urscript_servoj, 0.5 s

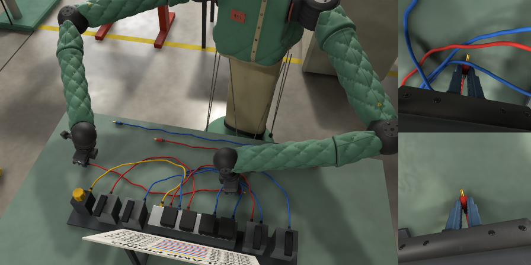R joints 79 51 -97 91 -111 81 -59, 838 -408 883, 6 -25 -97, -97 -23 0, 12. L joints 76 41 -96 107 -107 93 -7, 700 187 875, -7 25 -96, 97 26 0, 12. Torso joints 754. Base. Camera 1284 293 1991, -55 -25 -79, -41 91 0
servoj([1.3836, 0.8977, -1.6978, 1.5903, -1.9358, 1.4219, -1.0301]) # right
rq_move(228) # right
servoj([1.3236, 0.7217, -1.6829, 1.8653, -1.8733, 1.6250, -0.1227]) # left
rq_move(228) # left
set_torso([0.754])
set_base([0.000, 0.000, 0.0000])

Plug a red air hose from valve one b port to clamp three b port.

servoj([1.4811, 0.9216, -1.6600, 1.7144, -1.9006, 1.5050, -1.1835]) # right
rq_move(255) # right
servoj([1.4023, 0.6701, -1.6593, 1.8994, -1.8431, 1.6853, -0.2762]) # left
rq_move(240) # left
set_torso([0.757])
set_base([0.000, 0.000, 0.0002])
